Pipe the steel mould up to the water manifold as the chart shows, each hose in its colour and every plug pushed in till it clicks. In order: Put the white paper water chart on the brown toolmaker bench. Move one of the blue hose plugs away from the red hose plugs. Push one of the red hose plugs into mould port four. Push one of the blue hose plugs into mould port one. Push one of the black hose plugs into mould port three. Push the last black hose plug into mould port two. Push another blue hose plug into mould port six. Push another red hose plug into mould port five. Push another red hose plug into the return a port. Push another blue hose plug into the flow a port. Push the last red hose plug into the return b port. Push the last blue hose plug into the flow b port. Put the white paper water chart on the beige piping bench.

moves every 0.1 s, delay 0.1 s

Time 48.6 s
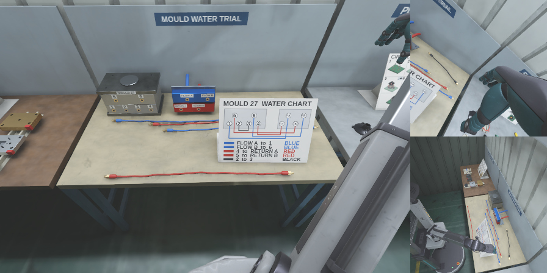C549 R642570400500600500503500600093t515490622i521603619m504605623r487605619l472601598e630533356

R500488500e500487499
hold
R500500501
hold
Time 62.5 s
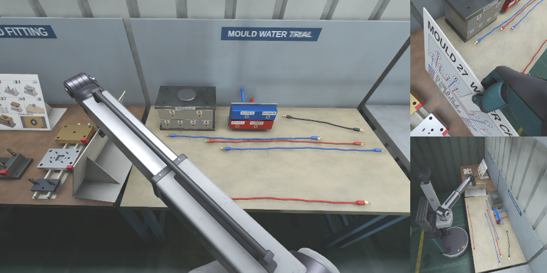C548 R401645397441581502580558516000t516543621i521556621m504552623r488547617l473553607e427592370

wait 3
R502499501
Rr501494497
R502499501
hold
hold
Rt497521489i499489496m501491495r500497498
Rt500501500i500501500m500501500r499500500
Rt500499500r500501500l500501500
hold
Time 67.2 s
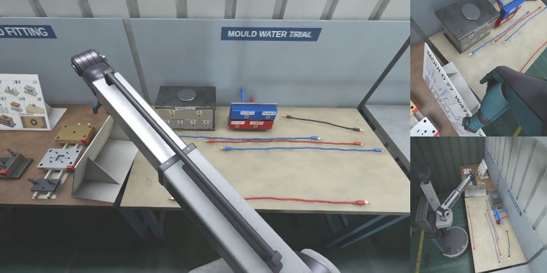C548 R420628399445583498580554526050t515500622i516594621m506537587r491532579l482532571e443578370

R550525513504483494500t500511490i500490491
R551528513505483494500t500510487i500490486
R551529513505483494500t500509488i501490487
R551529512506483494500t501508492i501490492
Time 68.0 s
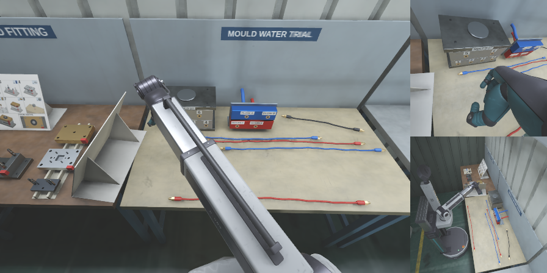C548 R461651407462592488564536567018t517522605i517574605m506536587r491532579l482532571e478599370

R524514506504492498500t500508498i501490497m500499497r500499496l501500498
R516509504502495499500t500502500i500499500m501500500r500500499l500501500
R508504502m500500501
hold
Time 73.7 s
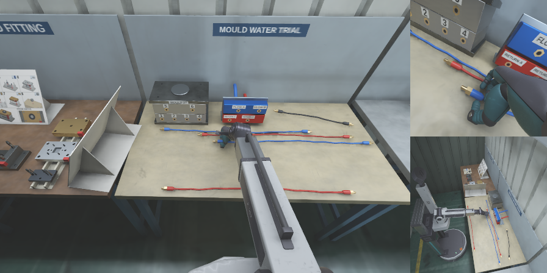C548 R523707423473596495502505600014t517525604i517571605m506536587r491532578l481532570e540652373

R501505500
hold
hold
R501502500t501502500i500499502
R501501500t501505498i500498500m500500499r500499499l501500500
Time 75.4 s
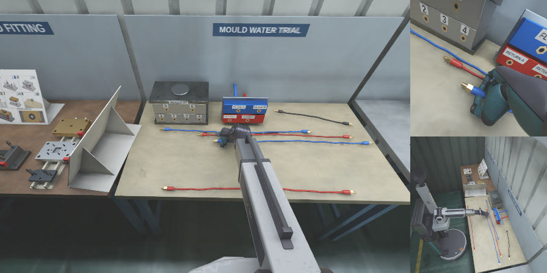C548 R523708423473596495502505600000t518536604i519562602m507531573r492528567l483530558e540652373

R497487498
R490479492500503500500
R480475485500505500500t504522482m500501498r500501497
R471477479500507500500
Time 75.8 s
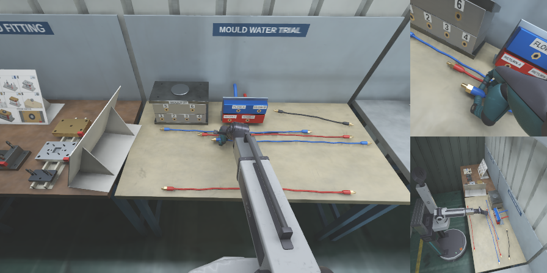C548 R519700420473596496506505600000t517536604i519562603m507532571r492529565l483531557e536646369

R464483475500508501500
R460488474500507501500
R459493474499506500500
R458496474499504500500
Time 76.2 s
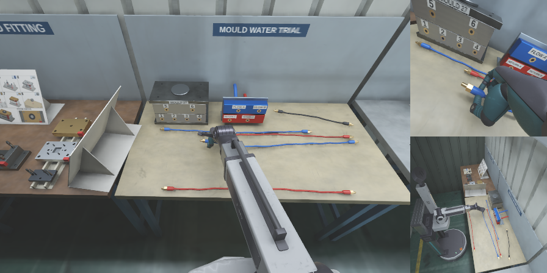C548 R502694409473596499516505599000t518536603i519562603m507532570r492529564l483531557e521641357

R458499475500503501500
R458501475500501501500
R458502476499499501500
R457503477499497500500
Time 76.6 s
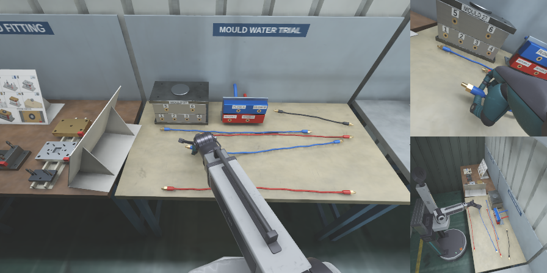C548 R484694398472596500518505598000t518536603i519562603m507532570r492529564l483531557e506641347

R457505478500495500500
R457508479500494501500
R458511480500493501500
R462514482499493501500
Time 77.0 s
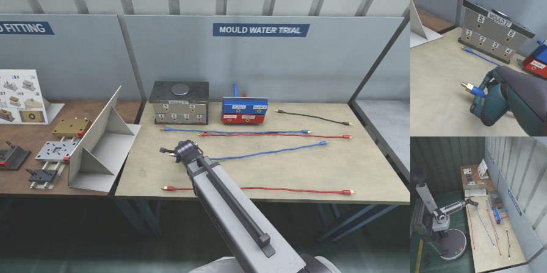C548 R466698389473596498511505599000t518536603i519562603m507532570r492529564l483531557e493644341

R468516485499493501500
R477517490500494501500
R486517494500496500500
R494513498
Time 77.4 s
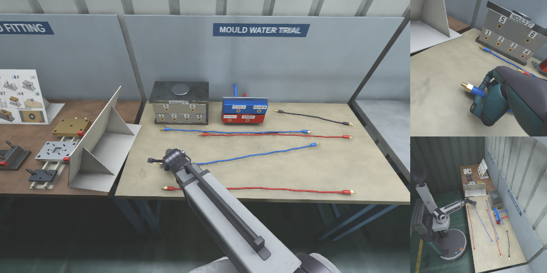C548 R455705384473596496503505600000t518536603i519562603m507532570r492529564l483531557e486649338

R499510500
R501505500
hold
hold
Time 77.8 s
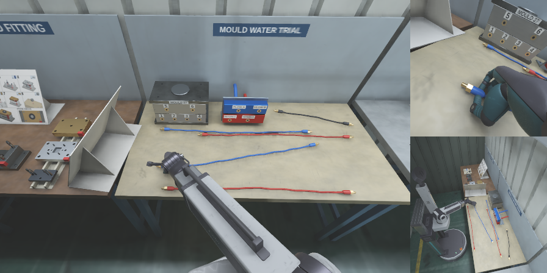C548 R455707384473596496502505600000t518536603i519562603m507532570r492529564l483531557e485651338

R501500501
Rt502518487i502484491r500500499
Rt501507496i501494497l501500500
Rt500499500i499500500r499500500l499500500
Ri499500500r499500500l499500500
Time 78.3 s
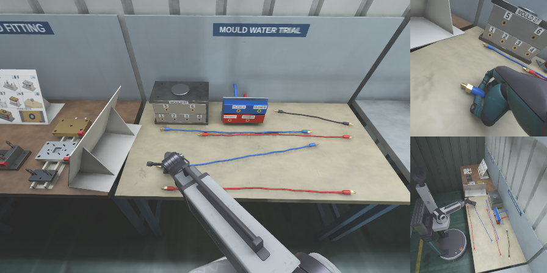C548 R455708384473596496502505600000t518536604i520563604m507532570r492529564l483531556e485652338

Rt500499499i500500499r500500499l500500501
Rt500499499i500500499r501500500l501500500
Rt500497501i499502500
Rt499491501i499506500m500500505r500500503l500500502
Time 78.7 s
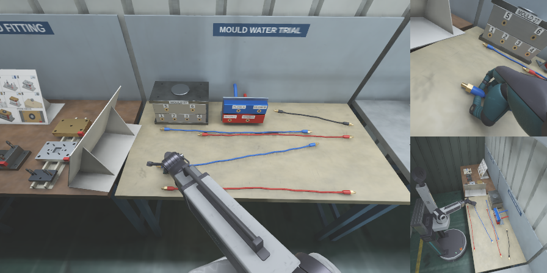C548 R455708384473596496502505600000t518534603i519565603m507532570r492529564l482531556e485652338

Rt499488500i498509501m500501511r499499506l501499506
Rt499493500i498506501m500501511r499501509l500500509
Ri499502502m499503509r500501504l500501509
Rm499503507r500501503
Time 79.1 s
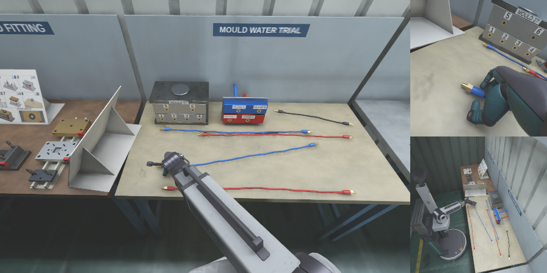C548 R455707384473596496502505600014t517523604i517572604m507533580r492529572l482530563e485651338

R501499501t500501500m500501503r500501503l500501505
R504494501m500501503
R509486502500500501500m500501502r499501503
R521477511500500503500i500499500l500501502
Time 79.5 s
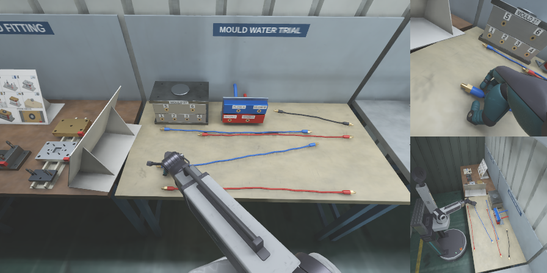C548 R455706384473596496502505600015t517524604i517572606m506535585r492531576l482531569e487649338

R533472523500500504500
R541476535500500505500r500500501
R544483541500500505500
R545489545500500506500
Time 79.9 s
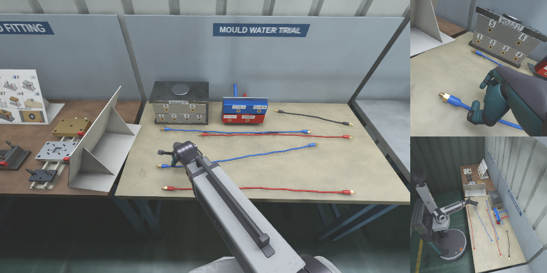C548 R469695394467594496502505600015t517524604i517572606m506536586r491531578l481532570e502642348

R545492546500500506500
R544494547501500506500
R543496546501500505500
R542500545500501505500
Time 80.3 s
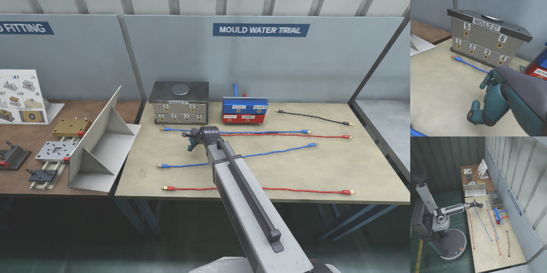C548 R487692413459591495501505600014t517524604i517572606m506536586r491531578l482532570e519642365

R540505542500501505500
R530510532
R520514521501500502500
R510514510
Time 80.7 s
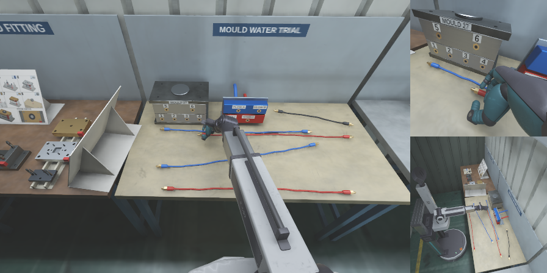C548 R501695428454589495500506600014t517524604i517572606m506536586r491531578l482532570e530646379

R505511505500501501500
R501506501
hold
R500501500
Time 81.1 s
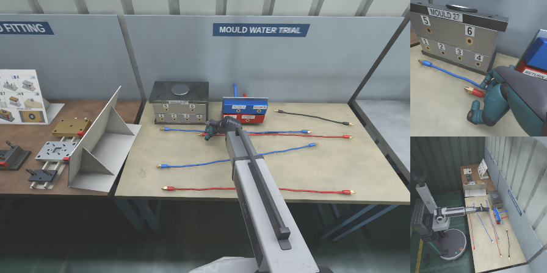C548 R503699430452588496501505600014t517524604i517572606m506536586r491531578l482532570e531649380

hold
hold
hold
R500501506t500503500i500496500
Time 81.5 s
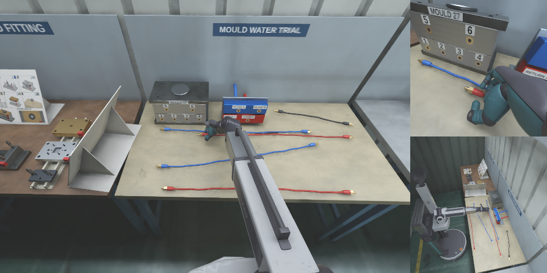C548 R502699430453588496501505600014t517524604i517572606m506536586r491531578l482532570e531649380

R499503511t500503499i500496499r500500499
R499510512t501511496i502488494m500499497r500499497l501500498
R500517509t500501500i500498500m500500501r500500499l501500501
R500519505t500501500i500497499m500500501l501500501
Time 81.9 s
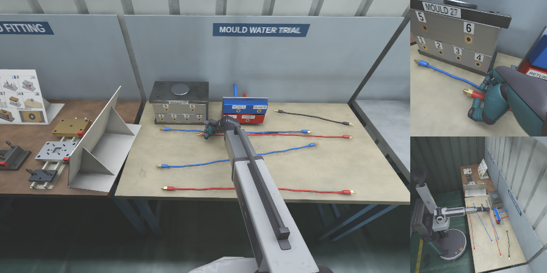C548 R502703434453588496501506600003t518531602i518563603m506535585r491531577l482532569e531653384

R501516502501500499500t501508498i502492497m500499498r500500497l501500498
R501511500t500499501i500502501m500501500r500501500l500501501
R501506500m500501501r500500501
R501505500i498507503
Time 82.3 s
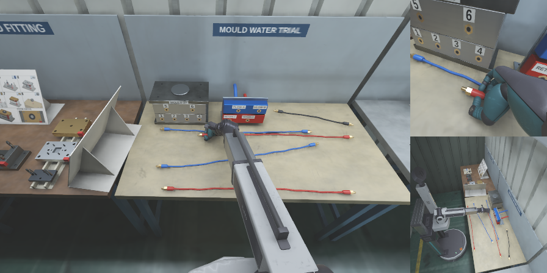C548 R502707435453588497501504600005t518530604i519564604m506536586r491532578l482532570e530657384

hold
Ri500501500
hold
R500503501t500502500i500499500
R500502502t500502499r500500499l501500500
R501500503t501507497i501493497m500499497r500499497l501499498
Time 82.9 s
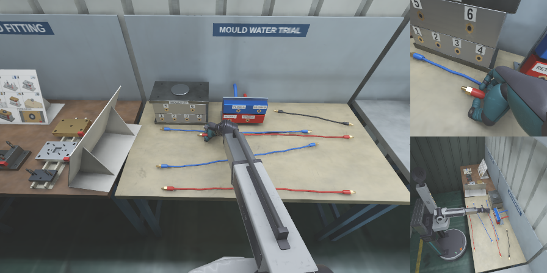C548 R502707435454589497501504600006t518530604i518566605m506536587r491531578l482533570e530657384

R501500503t500502500i500498500m500500501r500500499l501500501
Rt499502501i500496500m500500501r500501501l500500501
Rt500504499i501494498m500500501r500501500l501500501
R500501501499500501500t502515492i504484490m500499496r500499496l501500497
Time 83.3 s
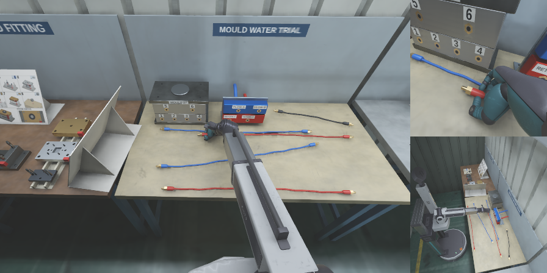C548 R502707435454589497501504600001t517533604i518563605m506536587r491531578l482532570e530656385

Rt504525484i506477482m500498496l502499496
Rt503525483i506477482m500498496r500499496
Rt503526482m500498496r500499496l502500496
Ri505479484m500498496r500499496l501500496
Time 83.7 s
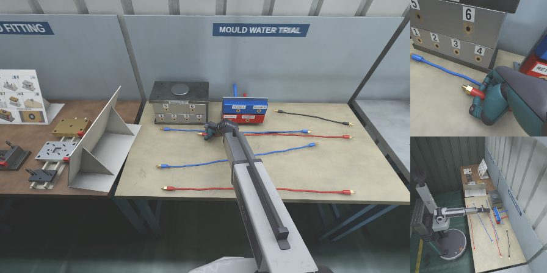C548 R502707435454589496501505600000t518533605i519559602m507534582r491530574l483531566e530656385

Rt503527481m500499496r500499496l501500496
Rm500499496r500499496l501500496
R501500501t503526480m500499496r500499496l501500496
R501496501500502500500m500499496r500499496
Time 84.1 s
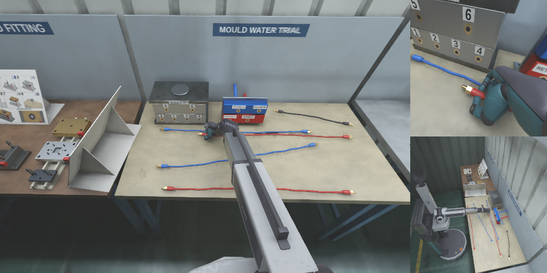C548 R502707435453588496501505600000t518534605i519559603m507532577r491529570l484531560e530656385

R501490500500504500500m500499496r500500496l500500498
R500488499499507501500t502523483i504481486m500500496r500500496l500500498
R501490498499510501500t501518487i503484490m500500496r500500496l500500497
R501493498499513500500t501514491i502488494m500500497r500500496
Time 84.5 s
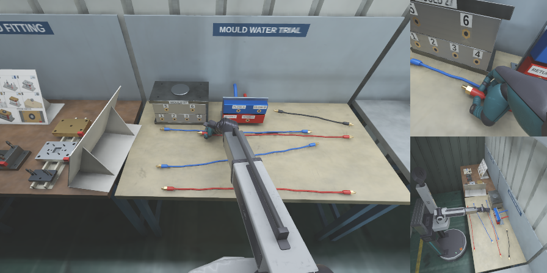C548 R502703435453588499509506599000t518534605i519559603m507531572r492528566l483531556e529653382

R501495498499514500500t501513492i502489494m500501498
R500497498499514501500t501514491i502487492l500500501
R500498498499514501500t502515490i502485490r500501499l500500502
R500499498499514500500t502513492i501487492
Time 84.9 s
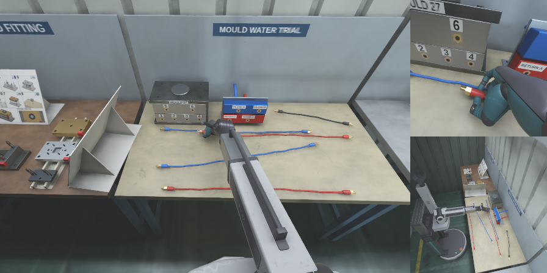C548 R502702434452588507528507596000t517534605i519560604m507532569r492528563l483531555e524651378

R500499499500514500500t502514491i503486491
R500500499500515500500t502517489i504484489
R500501498499515501500t502518488i504483488
R499501498499515501500t503521486i504481486
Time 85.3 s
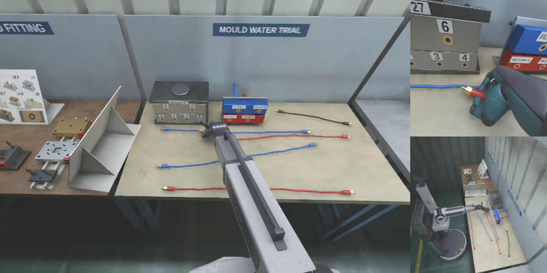C548 R502701434455588517547508588000t518534605i519560604m507532569r492529564l483531556e518651375

R499501498499514500500t503522485i505480485
R499501498499514500500t503523484i505480484
R500501499499515501500t503524483i505479483
R499501499499515501500
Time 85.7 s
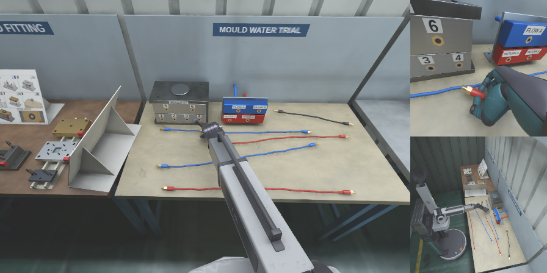C548 R502702433458587525564509576000t518534605i519559603m507532569r492529564l483531556e512651373

R498501499499514501500t504526481i506478482
R498501499499514501500
R498501499499514501500
R498500499499514500500
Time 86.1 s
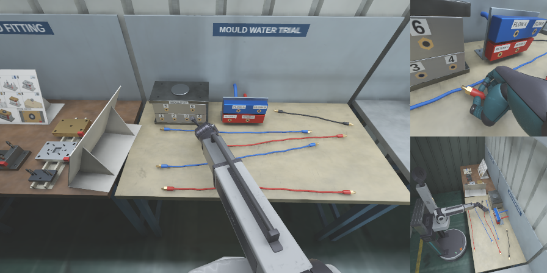C548 R501702433463587532579511561000t518534605i519559603m507532569r492529564l483531556e506651373

R497499499499514500500
R496499500499514501500
R497499500499514501500
R496498500499514501500
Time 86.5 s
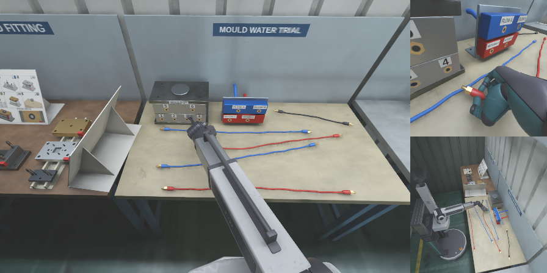C548 R499702433469587538589512544000t518534605i519559603m507532569r492529564l483531556e499651375

R496498500499514501500
R496498501499513501500
R495497501499513501500
R495497502499512502500
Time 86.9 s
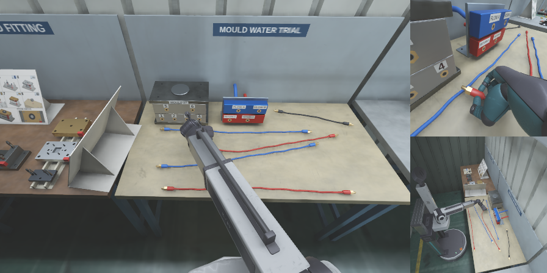C548 R498701433476587543596514525000t518534605i519559603m507532569r492529564l483531556e492649378

R495497502499512502500
R495497503499512501500
R494496505499511501500
R495497507499510501500
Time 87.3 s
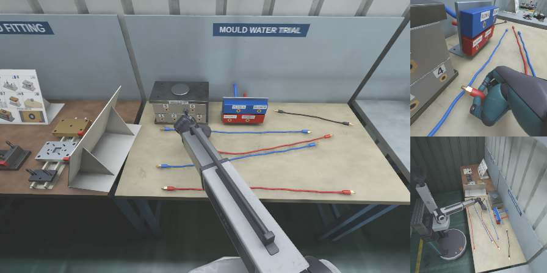C548 R495700434482587546598516508000t518534605i519559603m507532569r492529564l483531556e486648383

R496499508499508501500
R498501509499505501500
R499502508499503501500
R501502505
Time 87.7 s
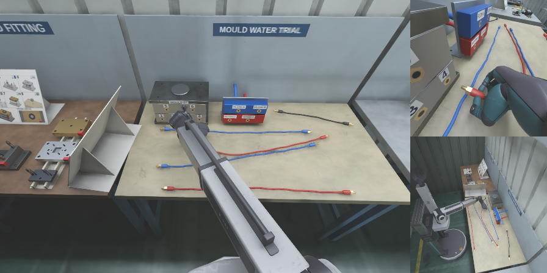C548 R494699437485587547598518499000t518534605i519559603m507532569r492529564l483531556e483648388

hold
R501500501
hold
hold
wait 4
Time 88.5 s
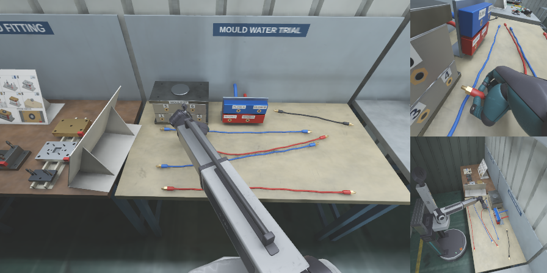C548 R494700438485587547598518498000t518534606i519559603m507532569r492529564l483531556e483648389

R501496502499499500500
R501493505498497500500
R501493510498497500500
R501494513499498500500
R501497512
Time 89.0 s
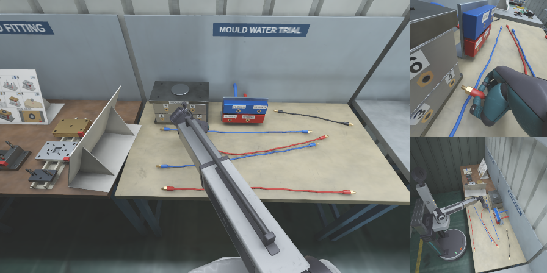C548 R494698441484588544598518501000t518534606i519559603m507532569r492529564l483531556e484646392

R501499508500499500500
R501500504
hold
hold
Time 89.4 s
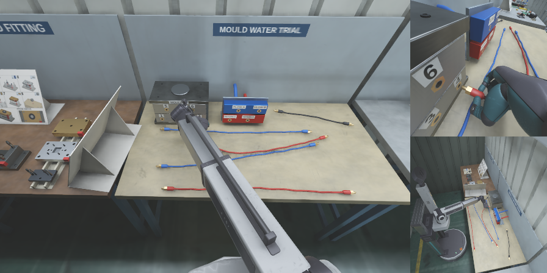C548 R494697443483588544598518502000t518534606i519559603m507532569r492529564l483531556e484645394

hold
hold
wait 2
R500500503499500500500
R500500505498501500500
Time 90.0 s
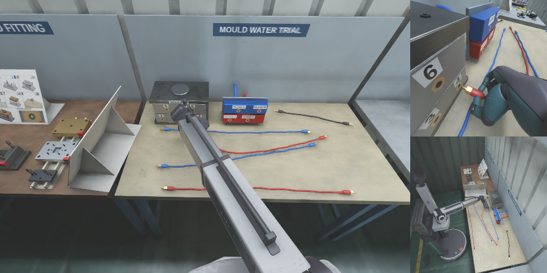C548 R494697444483588544598517502000t518534606i519559603m507532569r492529564l483531556e484645395

hold
R501499503
R501499504
R501500505
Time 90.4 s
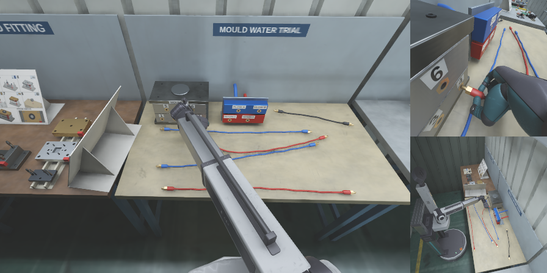C548 R494697445484589543598517501000t518534606i519559603m507532569r492529564l483531556e484645397

R501500504
hold
hold
R501500501
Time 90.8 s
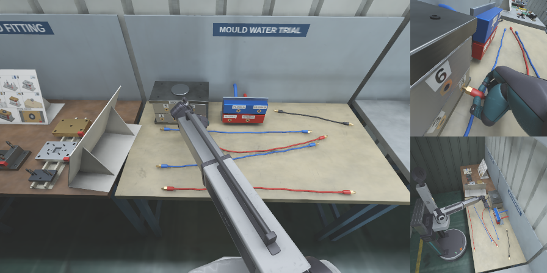C548 R494697446484589543598517501000t518534606i519559603m507532569r492529564l483531556e484645398

hold
R501500503500499500500
R502500505501498500500
R502500507
R501501508
R500501508
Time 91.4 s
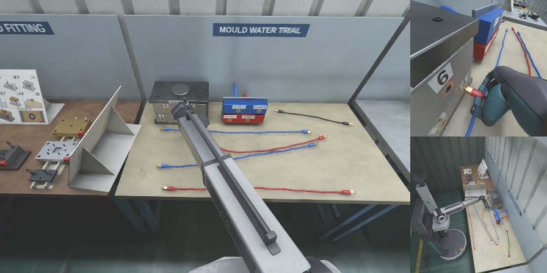C548 R494697448483589543598517503000t517534605i519559603m507532569r492529564l483531556e484646399

R501500508
R501500510
R501501511
R500501512t505526480
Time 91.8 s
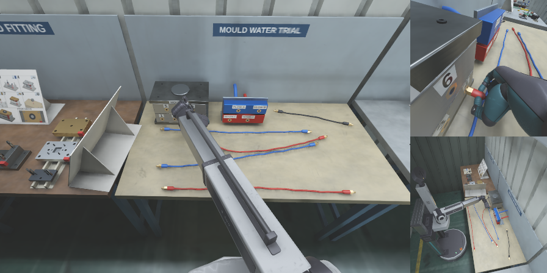C548 R494697450483588544598517503000t516534605i519559603m507532569r492529564l483531556e484646401

R500501511
hold
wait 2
R501501505
R501501502
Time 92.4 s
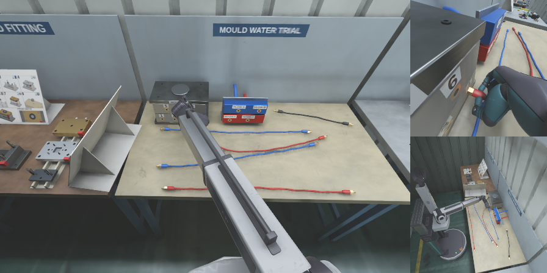C548 R494697451483588544598517502000t514535605i519560603m507532569r492529564l483531556e484646402

R501501499
R501501496
hold
R501500498
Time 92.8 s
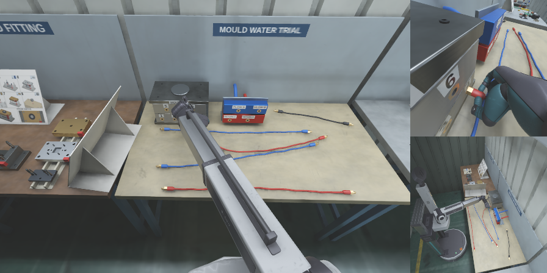C548 R494697449483588544598517503000t516535605i519559603m507532569r492529564l483531556e484646399

hold
hold
R501499500
hold
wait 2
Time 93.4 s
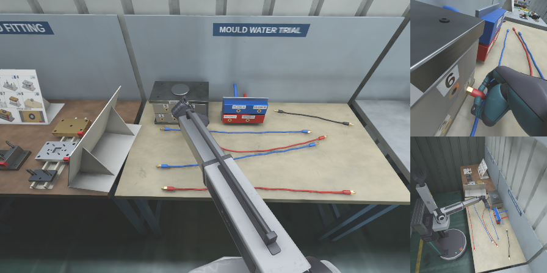C548 R494697449483589543598517503000t516535605i519559603m507532569r492529564l483531556e484645400

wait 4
R501500500t503520487i504483489r500500499
Rt501506497i501495498r500500499
Rt500499500i500501500r499500500l500500499
Rr499500500l500500499
Rt501499500i500501500r500500499l500500501
Rr501500500l500500501
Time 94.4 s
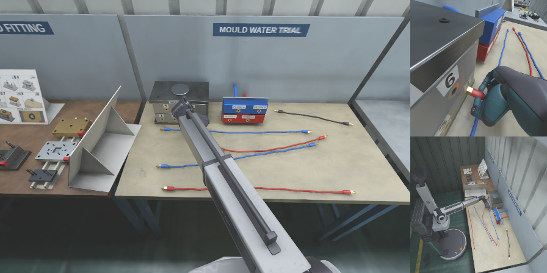C548 R494697449483589543598517503000t516532606i519562604m507532569r492529564l482531555e484645400

Rt500496500i499503500m500500501r500500501
Rt500493499i499507501m500501507r500500503l500500502
Rt500491498i498511501m500501511r499501509l500500506
Rt501494498i499507501m500501506l500500508
Rt501498499m499503509r500502509l500500510
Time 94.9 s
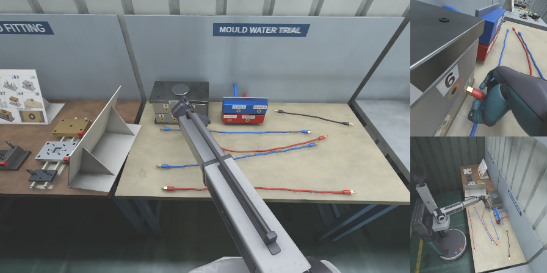C548 R494697449483589543598517503014t517524604i517572605m507533578r491529572l482531561e484646400

Rm499503508l500501509
R501498499i500499500r500501503
R500493494m500501503r500501502
R495487488500497500500l500501502
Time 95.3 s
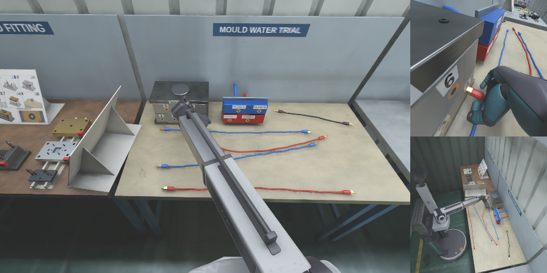C548 R494696448483589543598517503015t517524604i517572605m506536586r492531578l482532569e484645399

R479481484501491499500
R462480485502486498500
R448487490503482498500
R441496496503481498500
